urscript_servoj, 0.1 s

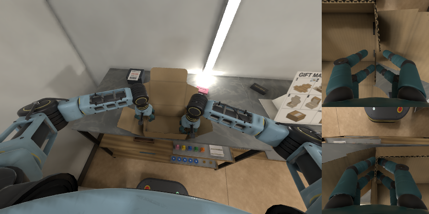R joints 59 36 -80 107 62 -89 -22, 413 -98 56, 2 -1 -100, -3 100 -1, 0, tips 19 -4 130, 19 8 130, -19 5 131, -19 -7 131. L joints 62 41 -81 106 60 -84 -23, 461 134 66, 14 0 -99, -3 100 0, 31, tips 18 24 131, 19 -24 131, -19 -7 127, -19 7 127. Torso joints 685. Base. Head 7 53. Camera 127 9 617, 60 7 -80, 12 -99 0
servoj([1.0320, 0.6204, -1.3972, 1.8756, 1.0882, -1.5556, -0.3823]) # right
rq_move(255) # right
set_thumb([0.019, -0.004, 0.130]) # right
set_index([0.019, 0.008, 0.130]) # right
set_middle([-0.019, 0.005, 0.131]) # right
set_ring([-0.019, -0.007, 0.131]) # right
servoj([1.0845, 0.7131, -1.4056, 1.8523, 1.0436, -1.4598, -0.4065]) # left
rq_move(183) # left
set_thumb([0.018, 0.024, 0.131]) # left
set_index([0.019, -0.024, 0.131]) # left
set_middle([-0.019, -0.007, 0.127]) # left
set_ring([-0.019, 0.007, 0.127]) # left
set_torso([0.685])
set_base([0.000, 0.000, 0.0000])
set_head([0.1200, 0.9201])

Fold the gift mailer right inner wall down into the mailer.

servoj([1.0339, 0.6063, -1.3955, 1.8391, 1.1106, -1.5561, -0.4155]) # right
set_thumb([0.019, 0.017, 0.117]) # right
set_index([0.019, -0.022, 0.110]) # right
set_middle([-0.019, -0.026, 0.108]) # right
set_ring([-0.019, 0.023, 0.110]) # right
servoj([1.0540, 0.7289, -1.4235, 1.8930, 1.0119, -1.4475, -0.3699]) # left
rq_move(182) # left
set_thumb([0.018, 0.024, 0.132]) # left
set_middle([-0.019, 0.005, 0.121]) # left
set_ring([-0.019, -0.004, 0.121]) # left
set_head([0.1218, 0.9198])
